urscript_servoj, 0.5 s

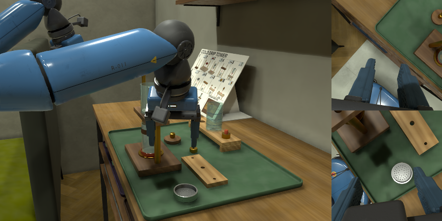R joints -12 20 82 17 -90 -53, 580 -47 143, 14 33 -94, 92 -40 -1, 80. L joints 6 -8 134 -10 -104 -159, 422 289 238, 35 21 -91, 52 -86 0, 36. Torso joints 844. Base. Camera 372 -579 378, 32 90 -29, 94 -34 0
servoj([-0.2024, 0.3558, 1.4288, 0.2955, -1.5752, -0.9230]) # right
rq_move(37) # right
servoj([0.1003, -0.1356, 2.3398, -0.1807, -1.8181, -2.7764]) # left
rq_move(158) # left
set_torso([0.844])
set_base([0.000, 0.000, 0.0000])

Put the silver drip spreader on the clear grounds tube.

servoj([-0.1341, 0.4063, 1.1310, 0.3063, -1.3682, -1.0774]) # right
servoj([0.1005, -0.1364, 2.3407, -0.1809, -1.8179, -2.7766]) # left
set_base([0.000, 0.000, 0.0001])
